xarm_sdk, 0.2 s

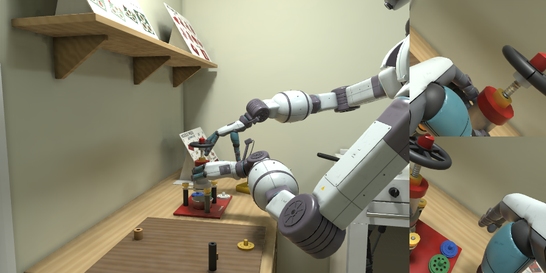R 757 -314 195, 17 4 -98, 96 22 17, 119, tips 21 -14 152, 30 130 154, 6 130 154. L 776 -126 152, 74 -58 -35, -61 -79 0, 42, tips 20 -25 153, 30 -87 154, 6 -88 154. Base. Camera 282 1089 457, 37 -92 -12, -93 -37 -1
right.set_servo_cartesian([756.7, -314.3, 195.2, 170.0, 0.0, 102.7])
right.set_gripper_position(850)
right.move_thumb(21.3, -13.6, 151.9)
right.move_index(29.9, 129.7, 153.6)
right.move_middle(5.8, 130.2, 154.5)
left.set_servo_cartesian([776.0, -126.1, 152.4, 179.5, -69.5, -37.4])
left.set_gripper_position(301)
left.move_thumb(20.4, -25.0, 153.1)
left.move_index(29.7, -86.8, 154.2)
left.move_middle(6.1, -88.1, 154.3)
base.move(0.0, 0.0, 0.0)

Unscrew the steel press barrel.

right.set_servo_cartesian([756.5, -314.4, 195.4, 169.9, 0.0, 102.8])
right.move_thumb(21.3, -13.4, 152.0)
right.move_index(30.0, 129.5, 153.6)
right.move_middle(5.7, 130.1, 154.5)
left.set_servo_cartesian([777.3, -129.6, 155.6, 180.1, -69.9, -28.2])
left.set_gripper_position(197)
left.move_thumb(25.7, -60.2, 143.0)
left.move_index(29.5, -64.4, 147.5)
left.move_middle(5.8, -75.8, 150.0)
base.move(-0.1, -0.1, 0.0)
